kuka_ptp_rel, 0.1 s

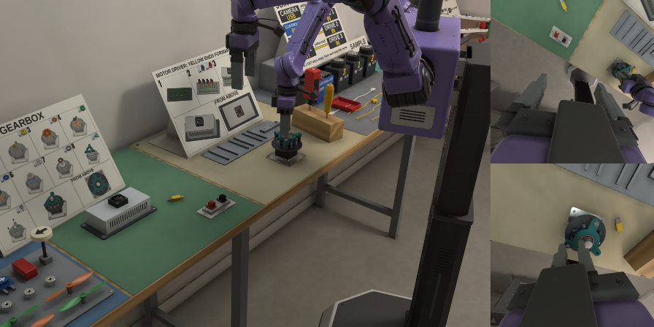R joints 123 3 43 104 -43 -53 77, 427 -15 117, 0 0 -100, 15 -99 0, 24. L joints 164 26 19 101 -5 -87 48, 481 252 373, 0 0 -100, 0 -100 0, 94. Torso joints 843. Base. Camera 31 1603 895, 27 -83 -48, -95 -32 2

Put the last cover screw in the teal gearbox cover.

R: PTP_REL {A1 0.61, A2 2.91, A3 -1.86, A4 0.40, A5 -0.26, A6 -0.14, A7 -0.50}
R: GRIP(25.0)
L: PTP_REL {A1 -0.06, A2 0.03, A3 -0.02, A4 -0.01, A5 -0.05, A6 0.05, A7 -0.04}
